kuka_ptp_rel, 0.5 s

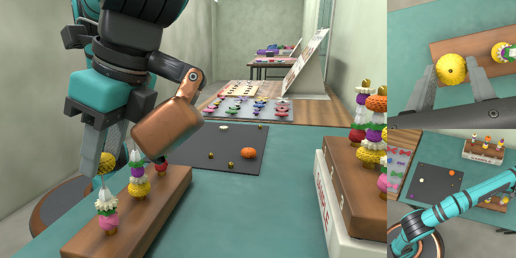R joints 58 22 74 -17 98 -49, 409 -680 154, -37 6 -93, 16 99 0, 38. Camera 583 -982 301, -15 93 -32, 99 15 -4

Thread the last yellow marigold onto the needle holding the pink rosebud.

PTP_REL {A1 0.00, A2 0.13, A3 1.33, A4 -0.03, A5 -1.25, A6 0.38}
GRIP(49.8)
